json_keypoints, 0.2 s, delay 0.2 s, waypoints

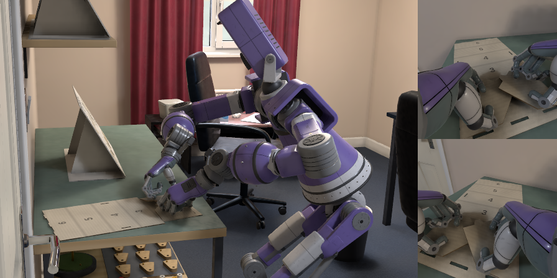R 487 164 836, -15 48 -87, 95 31 0, 26, tips 16 18 106, 16 74 108, 6 44 75, -10 40 66. L 460 235 828, 15 -48 -87, -96 -30 0, 18, tips 17 -24 106, 17 -70 108, 6 -44 74, -10 -41 66. Base. Camera 639 1829 1460, -17 -95 -25, -99 16 3
{"right": {"points": [505.8, 106.9, 939.6, 465.5, 157.1, 835.8, 509.0, 171.1, 835.8], "thumb": [16.1, 18.5, 106.2], "index": [16.3, 74.4, 107.6], "middle": [6.4, 43.9, 74.7], "ring": [-10.2, 40.0, 66.4]}, "left": {"points": [442.5, 292.5, 931.6, 441.9, 229.8, 827.6, 478.3, 241.1, 827.5], "thumb": [17.0, -23.8, 106.5], "index": [16.8, -70.2, 107.7], "middle": [6.1, -43.5, 74.0], "ring": [-9.8, -40.6, 65.8]}, "base": [0.0, 0.0, 0.000]}

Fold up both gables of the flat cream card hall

{"right": {"points": [506.6, 107.2, 938.2, 464.0, 156.7, 834.4, 511.6, 172.0, 834.3], "thumb": [16.1, 15.5, 107.2], "index": [15.3, 79.4, 107.6], "ring": [-10.2, 40.0, 66.5]}, "left": {"points": [446.3, 293.9, 932.5, 442.7, 230.3, 828.5, 484.3, 242.9, 828.4], "thumb": [16.0, -18.8, 108.5], "index": [15.8, -75.2, 107.7], "middle": [6.1, -43.6, 73.3], "ring": [-9.8, -40.7, 65.8]}, "base": [0.1, 0.3, 0.000]}
